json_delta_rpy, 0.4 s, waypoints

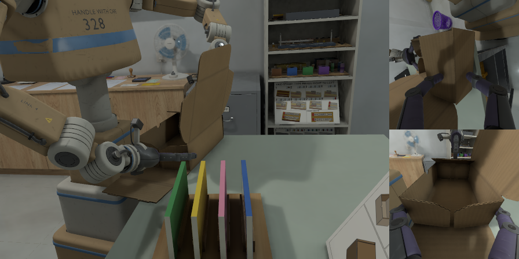R 322 -156 841, 9 95 -31, 100 -10 0, 126, tips 0 -90 136, 0 83 140. L 345 76 878, -7 -69 -72, 7 72 -69, 45, tips 0 32 146, 0 -29 146. Base. Camera 683 -842 1169, -35 88 -33, 94 34 -7

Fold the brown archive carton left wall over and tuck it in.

{"right": {"position": {"x": 0.2, "y": -0.3, "z": -1.5}, "rotation": {"roll": 0.0, "pitch": 0.2, "yaw": 0.0}, "thumb": {"thumb_x": 0.0, "thumb_y": 12.0, "thumb_z": 6.0}, "index": {"index_x": 0.0, "index_y": -18.0, "index_z": 7.0}}, "left": {"position": {"x": -2.2, "y": -18.8, "z": -16.1}, "rotation": {"roll": 18.4, "pitch": -1.7, "yaw": -0.3}, "grip": 0.40, "thumb": {"thumb_x": 0.0, "thumb_y": 1.0, "thumb_z": 0.0}, "index": {"index_x": 0.0, "index_y": -6.0, "index_z": 1.0}}, "base": {"forward": 0.1, "left": 0.0, "turn_left": 0.0}}
